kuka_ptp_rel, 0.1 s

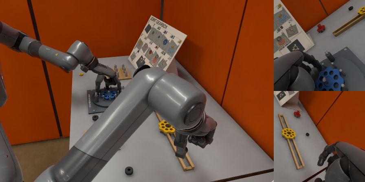R joints 0 37 25 120 54 -93 -12, 478 -442 162, 0 0 -100, 96 28 0, 15, tips 17 24 108, 26 68 109, 6 44 75, -13 40 67. L joints 27 52 -57 124 17 -68 64, 503 96 40, 0 -3 -100, -98 19 0, 51, tips 17 -1 123, 28 -92 125, 6 -44 74, -13 -40 66. Torso joints 647. Base. Camera 170 -708 559, 44 73 -52, 86 -51 0

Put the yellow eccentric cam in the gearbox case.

R: PTP_REL {A1 -0.01, A2 0.00, A3 0.00, A4 0.05, A5 -0.01, A6 -0.01, A7 0.02}
R: GRIP(15.0)
L: PTP_REL {A1 0.25, A2 1.53, A3 1.43, A4 1.89, A5 2.06, A6 -0.65, A7 -0.83}
L: GRIP(51.4)
